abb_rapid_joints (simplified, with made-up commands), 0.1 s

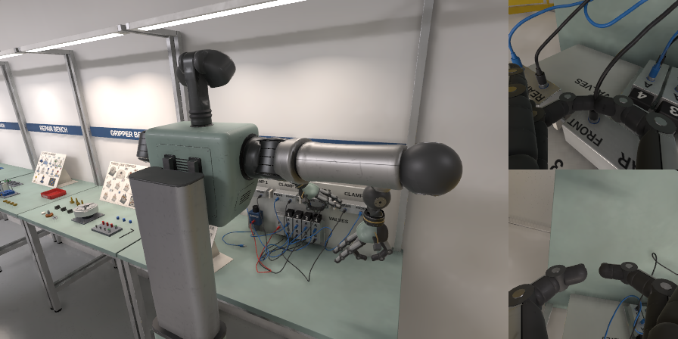R joints 67 111 -88 136 -66 -8 3, 248 -467 222, 8 3 -100, -35 94 0, 12, tips 0 -16 129, 23 102 129, 0 14 131, -23 103 129. L joints 67 1 -80 81 -55 -26 65, 520 -243 234, 23 -55 -80, 2 83 -56, 0, tips 0 8 128, 23 -84 143, 0 -4 129, -23 -78 146. Torso joints 923. Base. Camera -587 -534 793, 83 47 -31, 48 -87 -5
T_ROB_R: MoveAbsJ [67.2,111.2,-87.6,135.6,-66.2,-8.0,2.5], v10, fine, tool0;
T_ROB_R: g_MoveTo 11.5;
T_ROB_R: Set_thumb [0.0,-15.6,128.9];
T_ROB_R: Set_index [23.0,102.4,128.9];
T_ROB_R: Set_middle [0.0,13.6,130.7];
T_ROB_R: Set_ring [-23.0,102.6,129.0];
T_ROB_L: MoveAbsJ [67.3,0.8,-79.8,80.8,-55.3,-25.7,64.7], v10, fine, tool0;
T_ROB_L: g_MoveTo 0.0;
T_ROB_L: Set_thumb [0.0,8.1,127.8];
T_ROB_L: Set_index [23.0,-83.5,143.4];
T_ROB_L: Set_middle [0.0,-3.7,129.3];
T_ROB_L: Set_ring [-23.0,-77.7,145.5];
Set_torso [923.1];
Set_base [0.0,0.0,0.0];

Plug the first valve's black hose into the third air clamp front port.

T_ROB_R: MoveAbsJ [67.2,110.5,-87.5,135.2,-66.4,-8.0,2.7], v30, fine, tool0;
T_ROB_R: g_MoveTo 11.3;
T_ROB_R: Set_thumb [0.0,-15.4,128.8];
T_ROB_R: Set_index [23.0,102.1,129.7];
T_ROB_R: Set_middle [0.0,14.1,130.3];
T_ROB_R: Set_ring [-23.0,103.1,128.7];
T_ROB_L: MoveAbsJ [68.2,0.4,-79.4,77.9,-54.8,-24.3,63.1], v150, fine, tool0;
T_ROB_L: Set_thumb [0.0,-3.1,121.1];
T_ROB_L: Set_index [23.0,-87.6,140.3];
T_ROB_L: Set_middle [0.0,12.8,117.2];
T_ROB_L: Set_ring [-23.0,-77.5,145.6];
Set_base [-0.1,0.0,0.0];
